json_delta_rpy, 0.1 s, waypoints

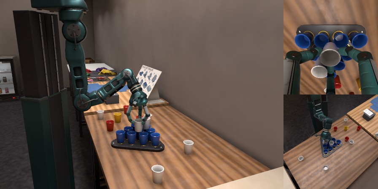R 369 69 918, 0 0 -100, -90 44 0, 44, tips 0 -31 152, 25 14 152, -26 15 152. Base. Camera 621 -944 1352, -22 94 -27, 97 23 1

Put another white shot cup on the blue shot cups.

{"arm": {"position": {"x": -0.5, "y": -0.7, "z": -7.4}, "rotation": {"roll": -0.1, "pitch": 0.2, "yaw": 0.4}, "grip": 0.20, "thumb": {"thumb_x": 0.0, "thumb_y": 6.0, "thumb_z": -1.6}, "index": {"index_x": -8.5, "index_y": -5.2, "index_z": -2.9}, "middle": {"middle_x": 8.6, "middle_y": -4.8, "middle_z": -2.8}}, "base": {"forward": 0.1, "left": 0.0, "turn_left": 0.0}}
